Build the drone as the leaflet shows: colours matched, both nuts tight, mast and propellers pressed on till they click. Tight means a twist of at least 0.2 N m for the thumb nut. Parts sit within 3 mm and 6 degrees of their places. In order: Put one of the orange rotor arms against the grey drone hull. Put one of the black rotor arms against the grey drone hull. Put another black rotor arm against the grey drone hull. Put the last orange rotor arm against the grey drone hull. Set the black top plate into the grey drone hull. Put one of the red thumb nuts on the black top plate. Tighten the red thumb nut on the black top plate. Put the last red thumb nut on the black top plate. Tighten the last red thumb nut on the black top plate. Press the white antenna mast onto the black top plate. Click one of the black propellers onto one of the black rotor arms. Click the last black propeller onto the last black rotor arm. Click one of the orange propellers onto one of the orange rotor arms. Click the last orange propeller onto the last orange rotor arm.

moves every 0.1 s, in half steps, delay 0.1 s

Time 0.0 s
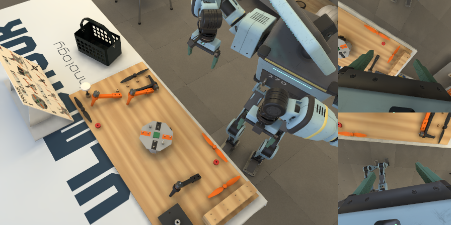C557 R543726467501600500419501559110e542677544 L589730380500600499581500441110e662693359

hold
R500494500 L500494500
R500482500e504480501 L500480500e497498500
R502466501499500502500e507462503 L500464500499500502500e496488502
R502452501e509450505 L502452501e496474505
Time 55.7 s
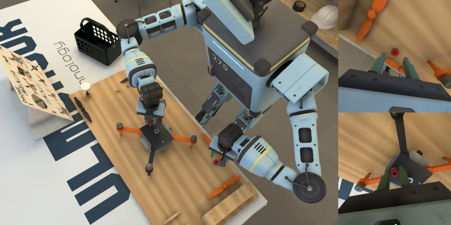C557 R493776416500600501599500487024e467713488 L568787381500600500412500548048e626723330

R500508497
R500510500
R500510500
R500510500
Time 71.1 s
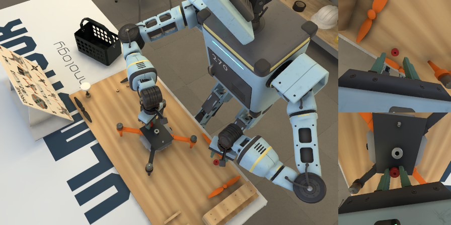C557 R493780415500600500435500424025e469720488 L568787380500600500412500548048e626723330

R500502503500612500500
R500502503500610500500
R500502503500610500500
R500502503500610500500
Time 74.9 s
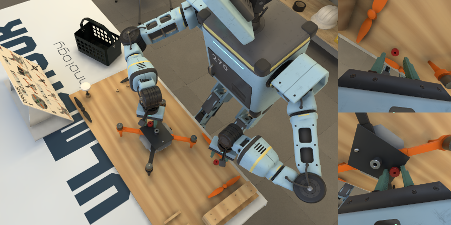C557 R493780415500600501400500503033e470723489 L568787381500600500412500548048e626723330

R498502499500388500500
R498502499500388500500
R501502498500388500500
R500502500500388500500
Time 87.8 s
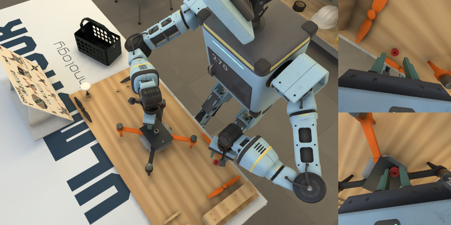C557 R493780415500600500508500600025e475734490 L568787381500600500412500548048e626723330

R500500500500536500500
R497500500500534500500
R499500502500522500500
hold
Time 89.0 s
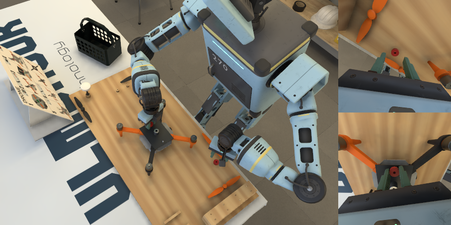C557 R494780415500600500564500576025e478738490 L568787380500600500412500548048e626723330

hold
hold
R499500502500502500515 L498520499
L497538497
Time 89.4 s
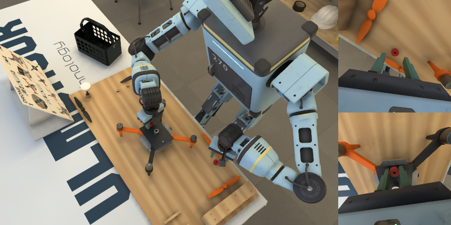C557 R494780415500600500570500571025e479739490 L568787380500600500412500548048e626723330

L498546499
L500542500
L500526500
hold
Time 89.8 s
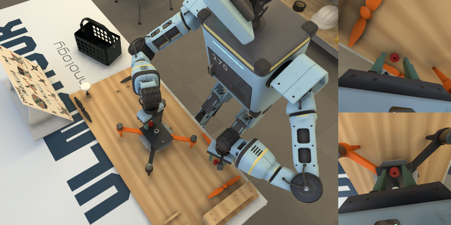C557 R493780415500600500571500570040e479739490 L567796380500600500412500548048e626727331

hold
L500500500500500500460
L500500500500500500460
L500500500500500500460
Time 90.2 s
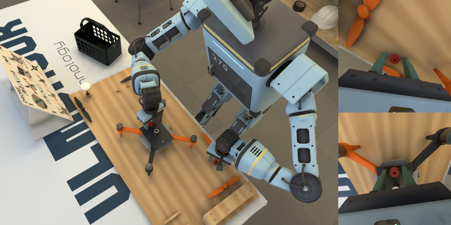C557 R493780415500600500571500570040e479739490 L567797380500600500412500548040e626727332

L500500500500500500467
hold
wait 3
R500482500 L500480500
R495462503500496500533 L497456500
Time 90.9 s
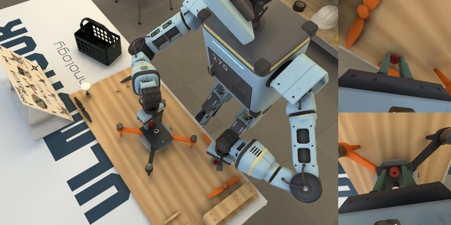C557 R493780415500600500571500570040e479739490 L567797380500600500412500548024e626727332

R471456517500474500500e468456518 L479430504500492500500
R443462539502448501500e449432541 L459414513501482498500
R420474551500430500500e444414563 L435414520500472497500e418490496
R411490557501420498500e456426570 L422422524498466499500e401494505
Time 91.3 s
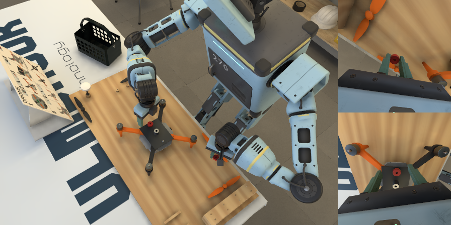C557 R487771419499600500555500583073e472730494 L563783381499600501409499542024e622724330

R407492558500418500500e475448570 L407436526498462499500e393500514
R410496558500418500500e487464564 L401456528500460500500e391506527
R408494557500418500500 L395472531500458500500e394506536
R409494555500418500500 L392488531500458500500
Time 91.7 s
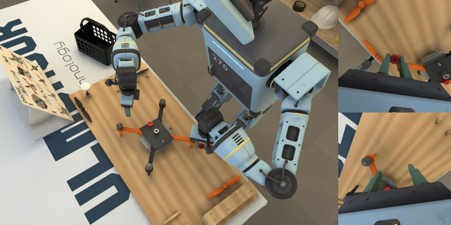C557 R467770431500600500497500600073e465717509 L543769387500600500401500514024e598724333

R412494555500420500500 L392498531499458502500
R412494555500420500500 L394502530499460502500
R410494554499420502500 L399504529499462502500
R413496553499420502500 L420508523499468502500
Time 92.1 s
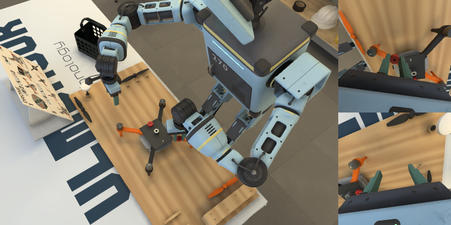C557 R446769443501600500440500580073e465712519 L520767394501600500402501482024e577726343

R415496552500422503500 L443512516499478502500
R416494553500424503500e497478510 L465516508499486502500
R417494552502424501500 L485516503
R423498548500430500500 L494516501500498503500
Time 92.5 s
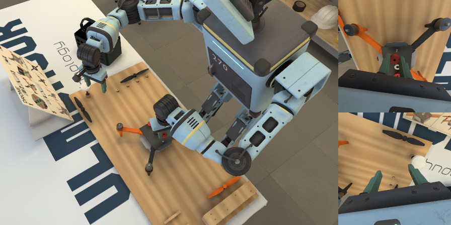C557 R427768455500600500406500533073e464708523 L506769398501600500407501465024e567726352

R440514536499444502500 L498514499
R460522524500462503500 L501508498
R480524512502480501500 L500504500
R493520502 L500502500
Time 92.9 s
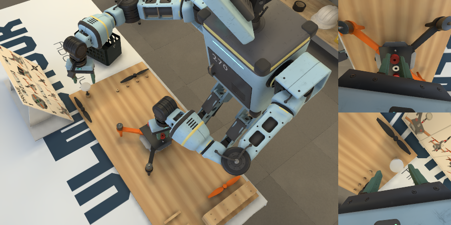C557 R413770464500600500400500491073e464707522 L506772398500600500407500464024e568727352

R500514500500498500500 L500502500
R500508500
hold
hold
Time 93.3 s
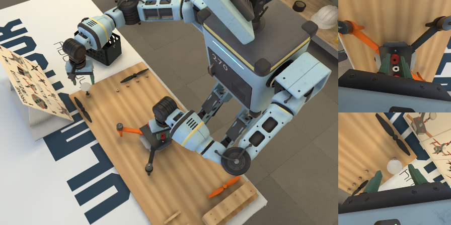C557 R413773464501600500401501487073e464709521 L505772398500600500407500464024e568727352

hold
L503502497
L502504494
L503506493
L503506493
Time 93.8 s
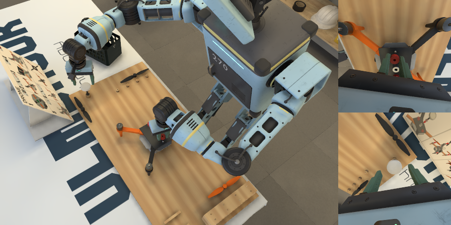C557 R412773464500600500401500487073e464709521 L506773397500600500407500464024e568728352

L503504493
L503504493498500499500
L502506494
L501508496
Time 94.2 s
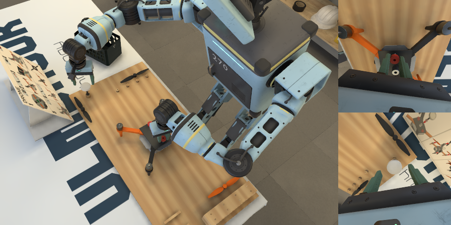C557 R412773464500600500401500487073e464709521 L507774395500600500407500464024e570728351

L500510500
L500510500
L500510500
L500510500
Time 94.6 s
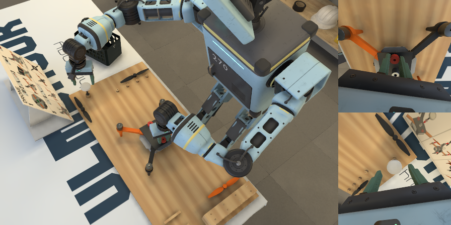C557 R412773464500600500401500487073e464709521 L507776395501600499407500464024e570729351

L500508500
R500502500
L498500499
L500500500
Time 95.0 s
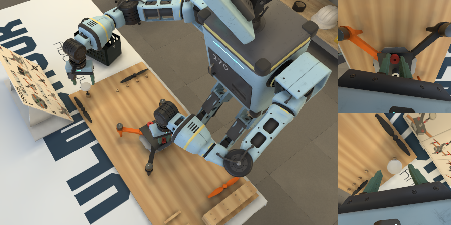C557 R413773464500600500401500487073e464709521 L507776395500600499407500464024e570729351

hold
hold
hold
hold
L500500500500536500505
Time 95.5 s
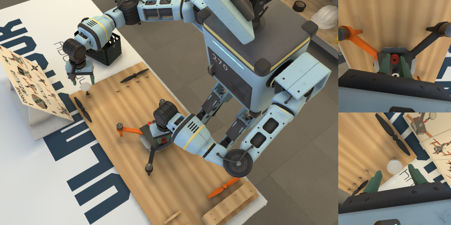C557 R413773464500600500401500487073e464709521 L507776395500600499407500464024e570729351

L500500500500576500500
L500500500501598498500
L500500500501610498500
L500500500501616498500
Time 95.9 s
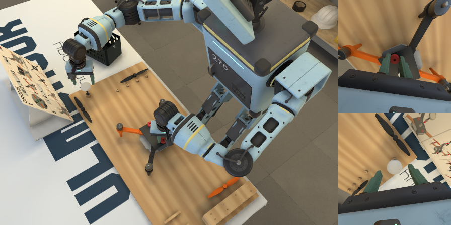C557 R413773464500600500401500488073e464709521 L507776395500600499401500511024e569726350

L500500500501616498500
L500500500501616498500
L500500500501616498500
L502500501501616498500
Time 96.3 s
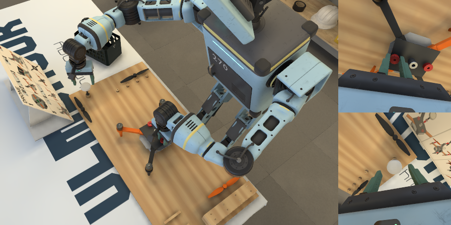C557 R413773464500600500401500488073e464709521 L506776395500600499445501584025e568720348

L502500501501616498500
L502500501501618498500
L502500501503616500500
L502500501503616500500
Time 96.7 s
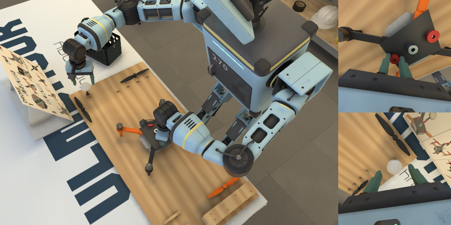C557 R413773464500600500401500487073e464709521 L506776395500600499530501595025e567716347

L502500501501616498500
L500500500501616498500
L500500500501616498500
L500500500501616498500
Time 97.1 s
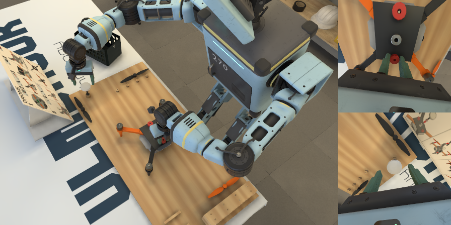C557 R413773464500600500401500487073e464709521 L507776395500600499593501537025e566712346

L500500500503616497500
L500500500501618498500e493478499
L500500500501618498500
L500500500501616498500
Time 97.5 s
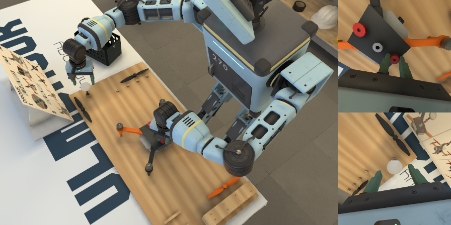C557 R413773464500600500401500487073e464709521 L507776395500600500587500450025e565708346

L500500500501616498500
L500500500500616500500
L500500500502614501500
L500500500503604500500
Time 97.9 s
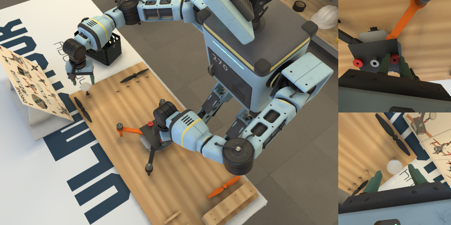C557 R413773464500600500401500487073e464709521 L507776395501600499517499401025e564705346

L500500500501586498500
L500500500501550498500
L500500500502518501500
hold
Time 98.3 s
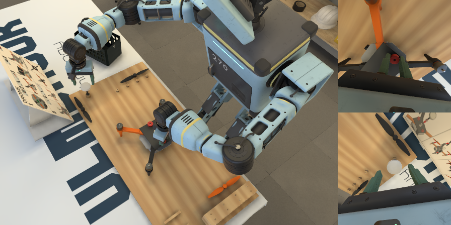C557 R413773464500600500401500487073e464709521 L507776395501600499456499410025e563703346

hold
L500500500500464500510
L500500500500428500508
L500500500500406500500
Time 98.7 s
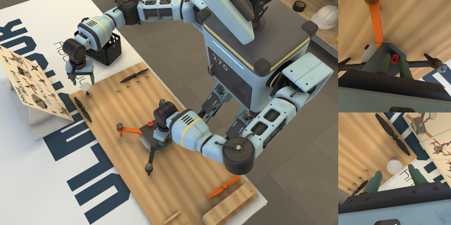C557 R413773464500600500401500488073e464709521 L507776395500600499464499407030e564704346

L500500500499396502500e502504501
L500500500497392500500
L499500502500390500500
L500502500500390500500
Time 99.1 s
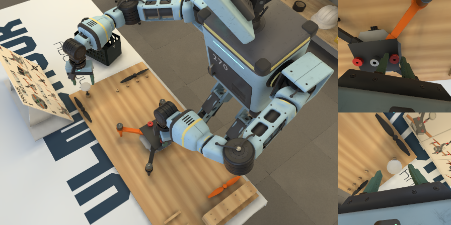C557 R412773464500600500401500487073e464709521 L507776395500600499539499408033e564705346

L500500497500392500500
L500500500499392502500
L502500501499390502500
L500500503500390500500
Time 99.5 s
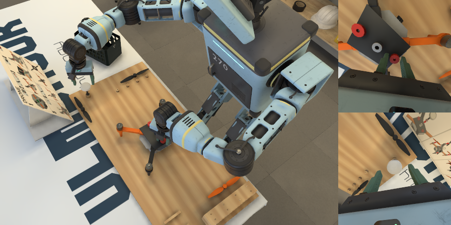C557 R413773464500600500401500487073e464709521 L507776395500600499595500467033e565709346

L500500500500392500500
L500500500498392499500
L500500500499390502500
L500502500499390502500e502512501
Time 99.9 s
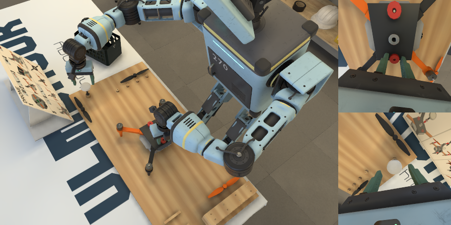C557 R413773464500600500401500487073e464709521 L507776395501600500587500549033e566712346

L500500500500390500500
L500500500500390500500
L500500500497392500500
L500500500497392500500
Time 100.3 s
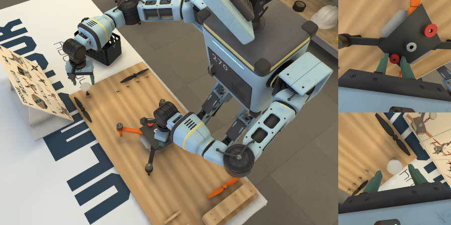C557 R413773464500600500401500488073e464709521 L507776395500600500522500598033e567716347

R500500500 L500500500500392500500
L498500499500390500500
L500502500500390500500
L499500502499390502500
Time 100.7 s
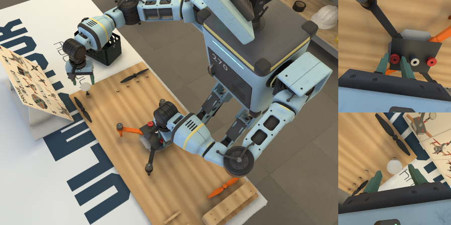C557 R413773464500600500401500488073e464709521 L507776395500600500443501582033e568721348

L500500500497394500500
L500500500498402499500
L500500500500424500488
L500502500500488500500
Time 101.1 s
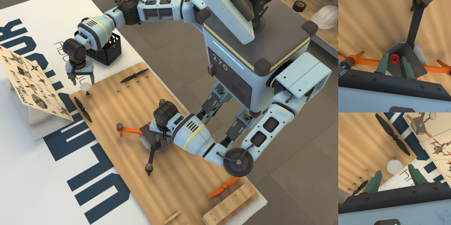C557 R413773464500600500401500488073e464709521 L507776395500600499401500516033e569726350

L500500500500554500500
L500500500500590500500
L500500500500606500494
L500500500501612498500e493470489
